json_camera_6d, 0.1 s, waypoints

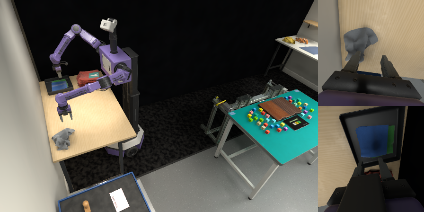R -1010 -315 2155, -14 68 72, -48 -69 54, 44. L -736 103 1694, -8 75 65, 89 -24 39, 60. Base. Camera 2219, 8 -75 -65
{"right": {"position": [-1.010, -0.315, 2.155], "rotation": [-0.864, 0.272, -0.424, -0.483, -0.686, 0.545], "gripper": 0.044}, "left": {"position": [-0.736, 0.103, 1.694], "rotation": [-0.455, -0.612, 0.646, 0.886, -0.243, 0.394], "gripper": 0.060}, "base": [0.000, 0.000, 0.000]}

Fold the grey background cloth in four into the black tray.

{"right": {"position": [-0.980, -0.286, 2.109], "rotation": [-0.768, 0.351, -0.536, -0.624, -0.598, 0.503], "gripper": 0.044}, "left": {"position": [-0.742, 0.113, 1.700], "rotation": [-0.455, -0.612, 0.647, 0.886, -0.243, 0.394], "gripper": 0.060}, "base": [0.000, 0.000, 0.001]}
